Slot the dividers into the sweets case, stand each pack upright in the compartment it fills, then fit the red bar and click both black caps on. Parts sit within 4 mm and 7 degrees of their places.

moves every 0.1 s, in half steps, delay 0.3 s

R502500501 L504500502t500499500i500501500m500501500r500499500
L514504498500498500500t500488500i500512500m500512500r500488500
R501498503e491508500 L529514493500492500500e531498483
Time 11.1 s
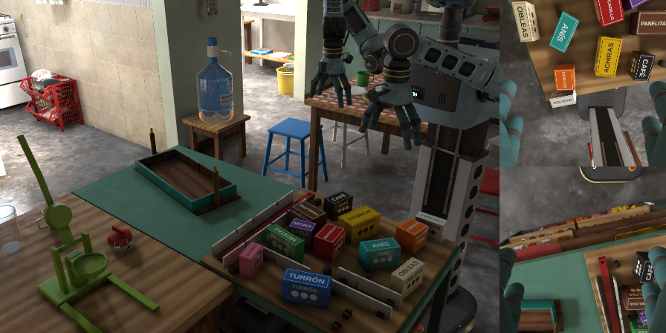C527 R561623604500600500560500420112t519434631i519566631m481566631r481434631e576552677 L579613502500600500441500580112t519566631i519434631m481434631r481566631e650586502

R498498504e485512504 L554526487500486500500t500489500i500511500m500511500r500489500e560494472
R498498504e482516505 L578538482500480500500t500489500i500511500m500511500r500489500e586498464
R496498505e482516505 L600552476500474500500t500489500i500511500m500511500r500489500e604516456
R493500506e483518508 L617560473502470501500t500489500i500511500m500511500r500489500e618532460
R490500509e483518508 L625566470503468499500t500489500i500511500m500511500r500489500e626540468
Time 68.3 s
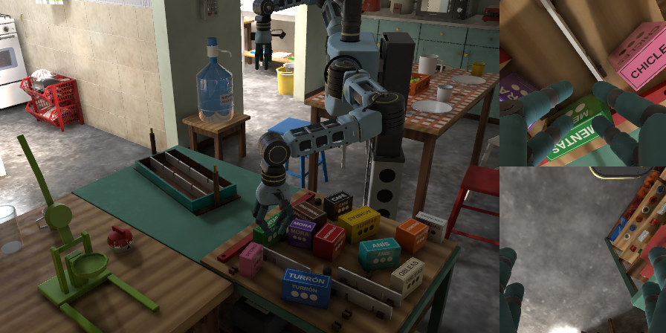C527 R512623722500600500482500402112t519434631i519566631m481566631r481434631e581562756 L509673494500600500400500494017t518516631i519484631m481483631r481516631e581607519

L509500489500576500500
L509500489499574502500
L510500487499574502500e504500500
L510500487499574502500e502506501
L510500487500576500500
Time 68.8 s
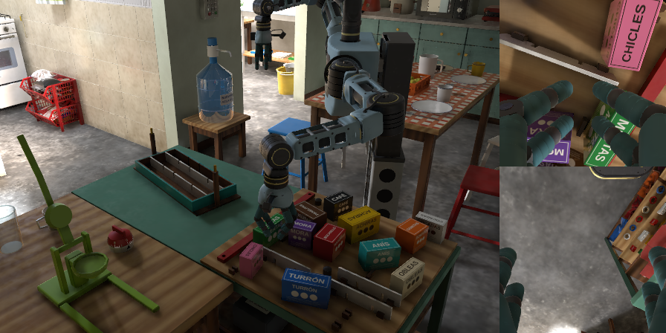C527 R512623722500600500482500402112t519434631i519566631m481566631r481434631e581562756 L510673491500600500413500550017t518516631i519484631m481483631r481516631e581606519

L509500489500576500500
L509500489498576499500
L509500489498576499500
L509500489500576500500e504502502
L510500487500576500500e502506501
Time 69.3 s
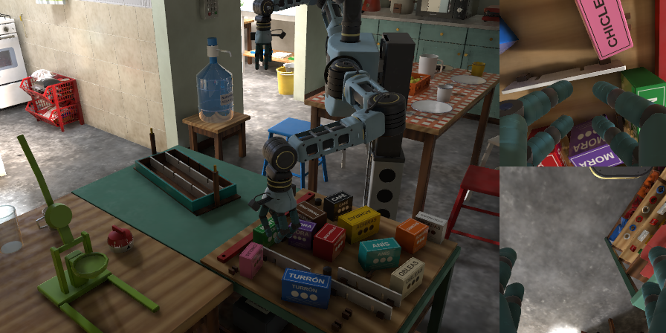C527 R512623722500600500482500402112t519434631i519566631m481566631r481434631e581562756 L512674489500600500450500587017t518516631i519484631m481483631r481516631e581607519

L510500487500574500500e502506501
L510500487500574500500e502502501
L509500489499574502500
L509500489499574502500
L509498489500572500500
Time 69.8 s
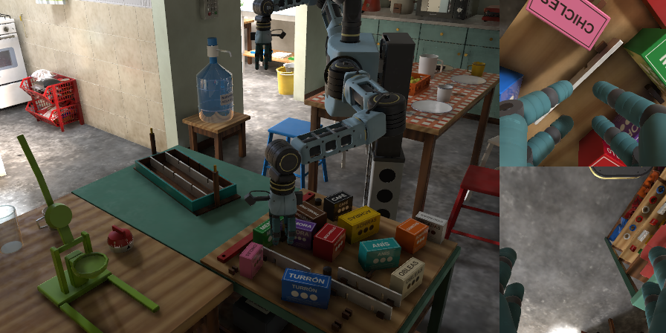C527 R512623722500600500482500402112t519434631i519566631m481566631r481434631e581562756 L514674485500600500511500599017t518516631i519484631m481483631r481516631e581607519

L507498490500564500500
L506500492500554500500e498502499
Re500506500 L505500493500540500500e500506500
L504498495498528499500
L503498497498516499500
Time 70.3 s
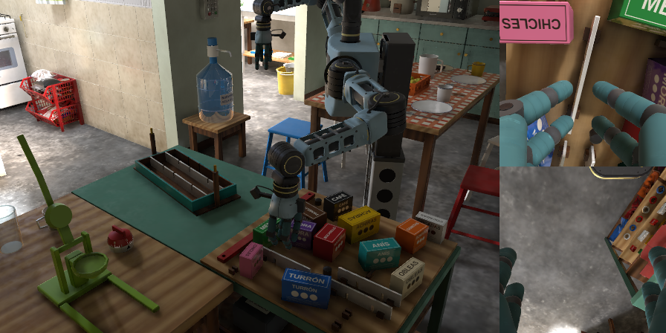C527 R512623722500600500482500402112t519434631i519566631m481566631r481434631e581563756 L515675483500600500557500582017t518516631i519484631m481483631r481516631e581606519

hold
L504498502
hold
hold
hold
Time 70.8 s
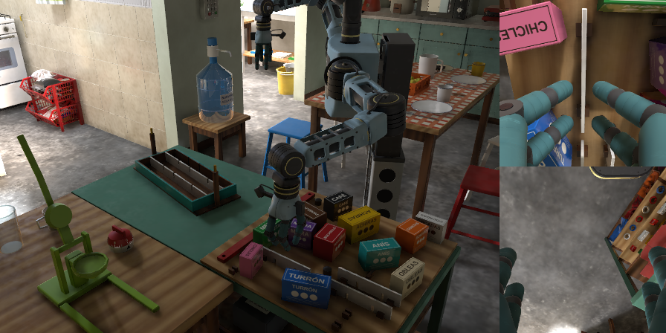C527 R512623722500600500482500402112t519434631i519566631m481566631r481434631e581563756 L515674482500600500565500576017t518516631i519484631m481483631r481516631e581607519

hold
L504518502
L504538502
L502556501
L502562501
L502554501501500503500
L504540502
L501522503499500502500
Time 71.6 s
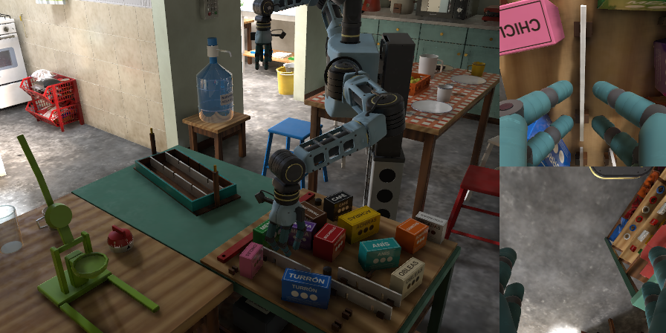C527 R513623722500600500482500402112t519434631i519566631m481566631r481434631e581563756 L515682482501600500565500576017t518516631i519484631m481483631r481516631e579608519

hold
hold
L504498502
hold
hold
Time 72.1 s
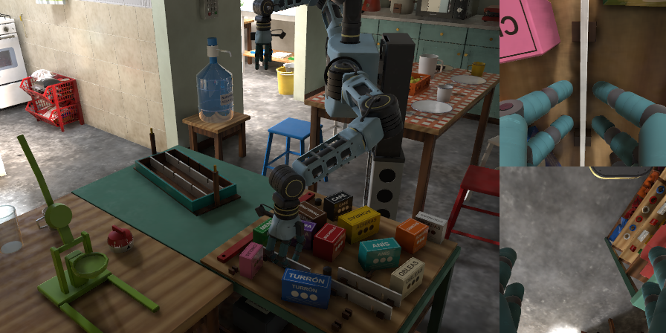C527 R512623722500600500482500402112t519434631i519566631m481566631r481434631e581563756 L515689482500600500565500576017t518516631i519484631m481483631r481516631e578608518

hold
Lt500495500i500505500m500506500r500495500
hold
Lt500495500i500505500r500494500
Lt500495500i500505500m500506500r500494500
Lt500495500i500505500m500506500r500494500
Lt500495500i500505500m500506500r500494500
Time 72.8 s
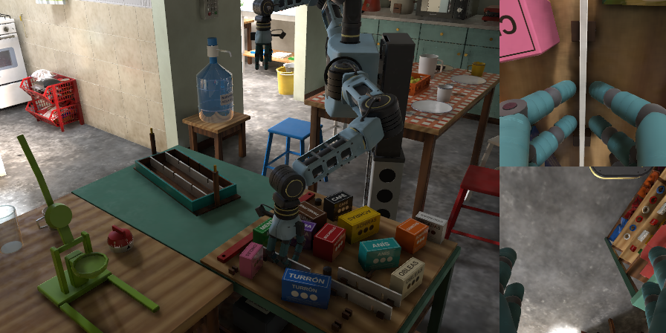C527 R512623722500600500482500402112t519434631i519566631m481566631r481434631e581563756 L516689482500600500565500576008t518512631i519488631m481488631r481512631e578608518

Lt500499499i500502499m500502499r500498499
Lt500492496i500513494m500514493r500486493
Lt500484491i500525485m500526484r500475485
Lt500479488i500531479m500532478r500468479
Lr500469479
Li500530480
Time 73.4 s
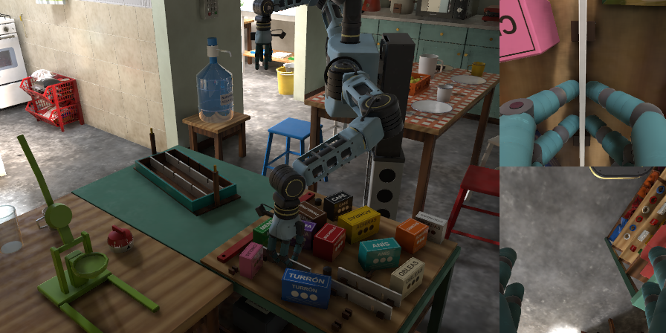C527 R512623722500600500482500402112t519434631i519566631m481566631r481434631e581563756 L516689482500600500565500576000t518508631i519491631m481492631r481508631e578608518

L502484501e505504502
L502458501e513502501
L502428501e520496504
L503406503e521492503
L498400510500498500500e516490503
L489414526500494500500
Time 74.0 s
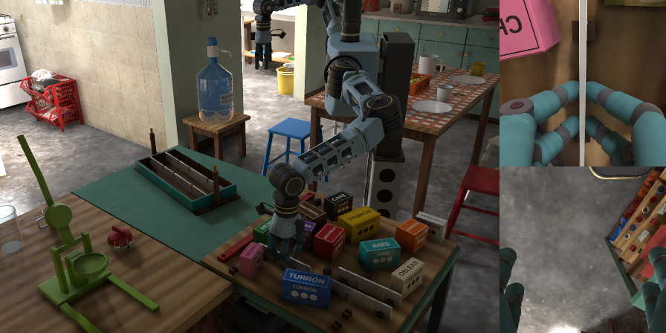C527 R512623722500600500482500402112t519434631i519566631m481566631r481434631e581563756 L515685482500600500565500576000t518507630i519492630m481492631r481507631e580608519

L473434547500486500500
L456454575501478498500
L441466599501470498500
L431472616502464501500
L426474625502462501500e454502495
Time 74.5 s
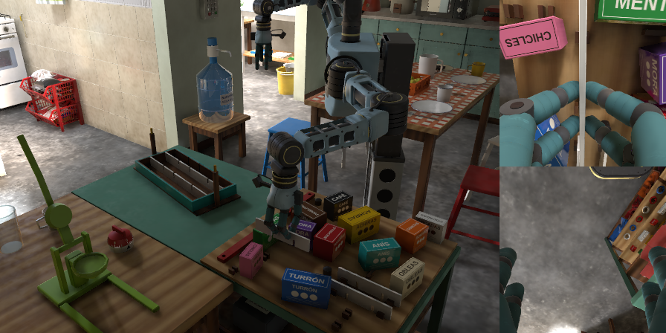C527 R513623722500600500482500402112t519434631i519566631m481566631r481434631e581562756 L512667487499600499561501579000t518507630i519492630m481492631r481507631e582606519

L425474626502462501500
L424472628502462501500
L426472629502460501500
L426472629502460501500
L427474627502460501500
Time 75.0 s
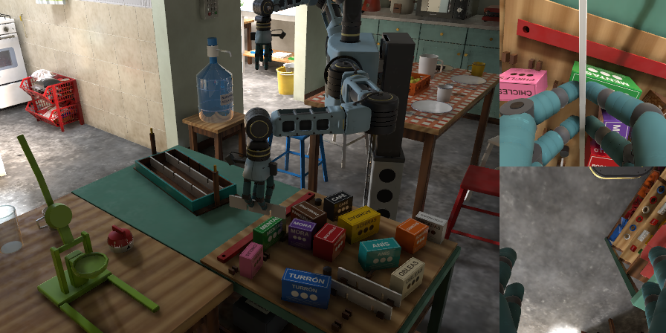C527 R512623722500600500482500402112t519434631i519566631m481566631r481434631e581562756 L496661512500600499537501593000t518507630i519492630m481492631r481507631e571605518

L425474626502462501500
L424474628502462501500
L424474628502462501500
L427474627500462500500
L427482627499462502500e390490556
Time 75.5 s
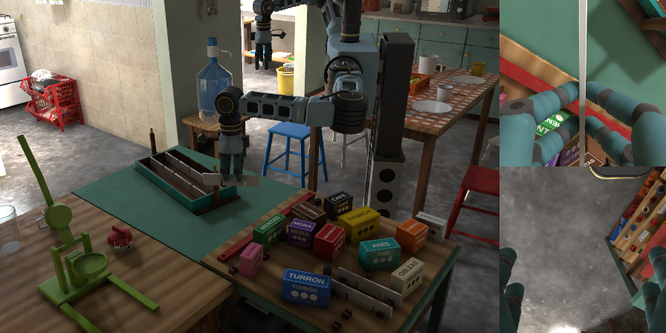C527 R512623722500600500482500402112t519434631i519566631m481566631r481434631e581562756 L479655540500600500508500600000t518507630i519492630m481492631r481507631e550604520

L427496627501460503500e395490565
L425514626501460503500e397494575
L426528625501462503500e405500583
L426536623501462503500
L427542621501462503500
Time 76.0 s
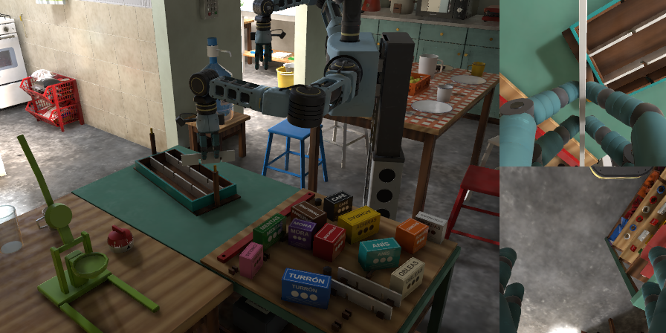C527 R512623722500600500482500402112t519434631i519566631m481566631r481434631e581562756 L461652568500600500478500598000t518507630i519492630m481492631r481507631e525603532

L429542617501464503500
L432542614501466503500
L440542601500470504500
L452548579500474504500
L468550554500482504500
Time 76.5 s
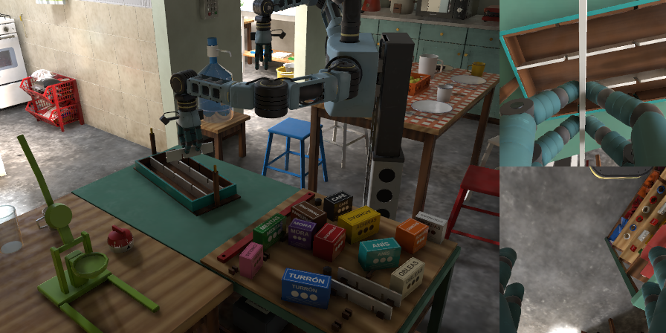C527 R512623723500600500482500402112t519434631i519566631m481566631r481434631e582563756 L443661598501600500449501586000t518507630i519492630m481492631r481507631e506605555

L482550527
L492538509501496503500
L498522499
hold
L501502498499500502500
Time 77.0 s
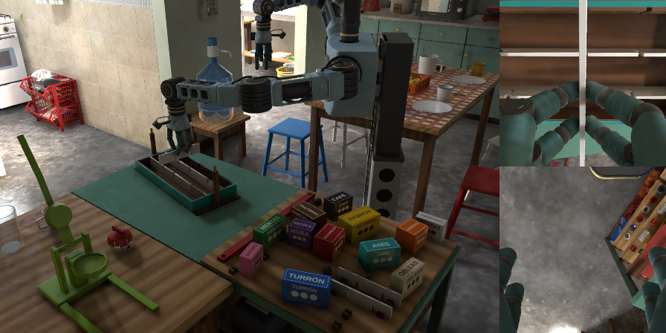C527 R513623723500600500482500402112t519434631i519566631m481566631r481434631e582563756 L435671610500600500439500579000t518507630i519492630m481492631r481507631e501610571

L503500499
hold
hold
L503512497494502499500
L504524495487504499500
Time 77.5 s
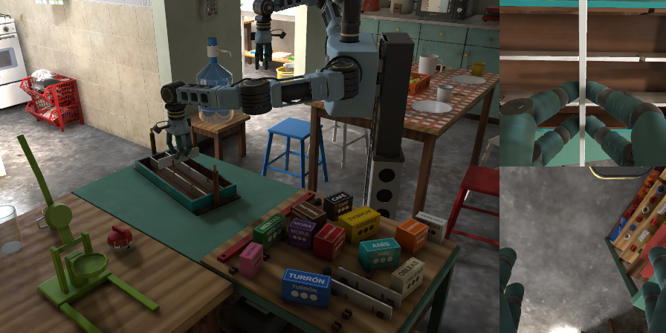C527 R513623723500600500482500402112t519434631i519566631m481566631r481434631e582563756 L435673610500600500438500579000t518507630i519492630m481492631r481507631e501610571

L503534497
L503534499494502499500t500481490
L503524499
L503514499499500502500
L503506499499498502500
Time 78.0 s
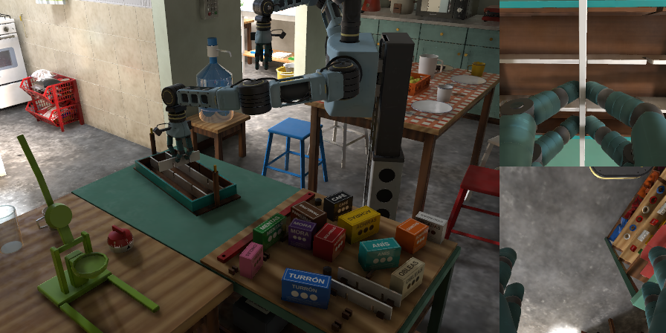C527 R513623723500600500482500402112t519434631i519566631m481566631r481434631e582563756 L435677609500600494440505579000t518507630i519492630m481492631r481507631e501612574

L502504501499496502500
L501502503500496500500
L499500502500494500500
L499500502500494500500
L499502502
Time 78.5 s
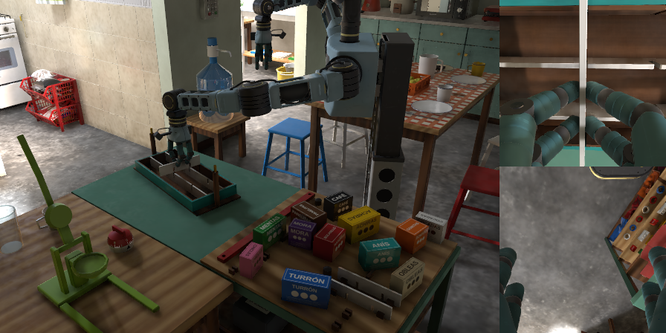C527 R513623723500600500482500402112t519434631i519566631m481566631r481434631e582563756 L435680610500600494439505579000t518507630i519492630m481492631r481507631e500613575

L504504502499500502500
L506506501499506502500
L506506501
L504506500502504501500
L503502497503500499500
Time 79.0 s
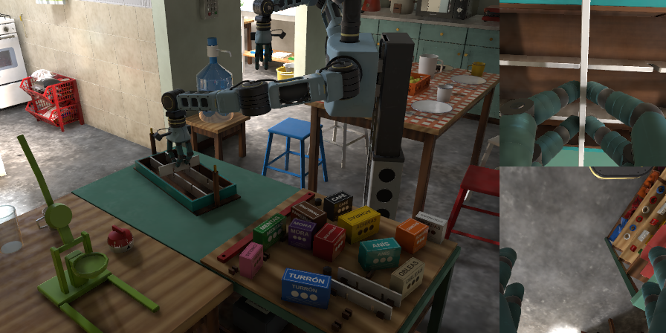C527 R513623723500600500482500402112t519434631i519566631m481566631r481434631e582563756 L435681610500600493437505578000t518507630i519493630m481492631r481507631e500613575

L504500495503498499500
L505500493501496498500
L505500493501494498500
L505498493501494498500
L504498495501494498500
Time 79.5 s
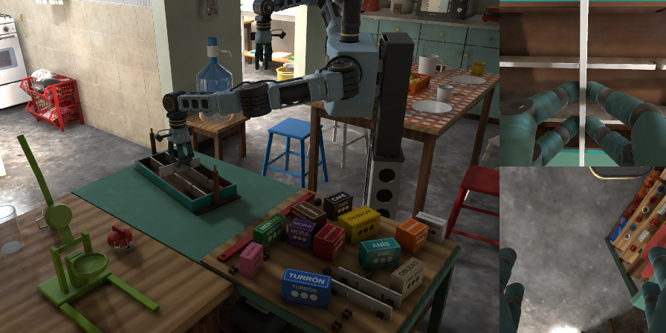C527 R513623723500600500482500402112t519434631i519566631m481566631r481434631e582563756 L435682610500600494438505579000t518507630i519493630m481492631r481507631e501614575

L503498497501500498500
L500500500501506498500i500528481m500532478
L499500502501510498500
L498500504
L500502500
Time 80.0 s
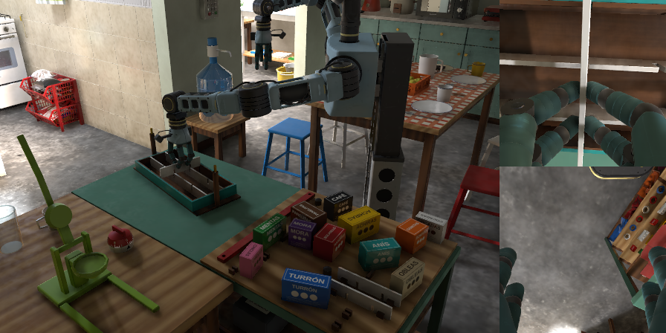C527 R513623723500600500482500402112t519434631i519566631m481566631r481434631e582563756 L435682610501600495437505577000t518507630i519493630m481492631r481507631e501614575

L502504496503498499500
L502504496503496499500
hold
hold
hold
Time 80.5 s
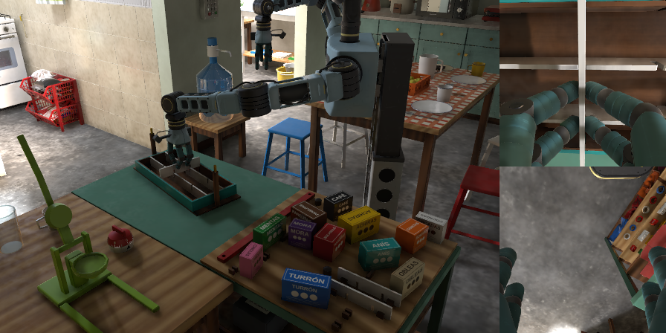C527 R513623723500600500482500402112t519434631i519566631m481566631r481434631e582563756 L435682610503600496439505579000t518507630i519492631m481492631r481507631e500614576

hold
hold
L503498497
L506498496
hold
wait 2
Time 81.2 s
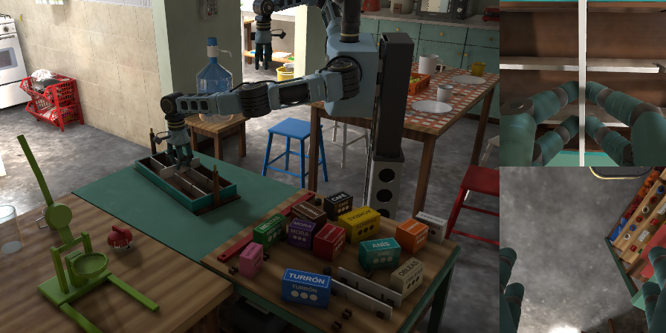C527 R512623723500600500482500402112t519434631i519566631m481566631r481434631e582563756 L435683610503600496438505579000t518507630i519492631m481492631r481507631e500614576

L503508497501500498500
L503518497
L503526497
L503528497501500498500
L503528497
L503526497
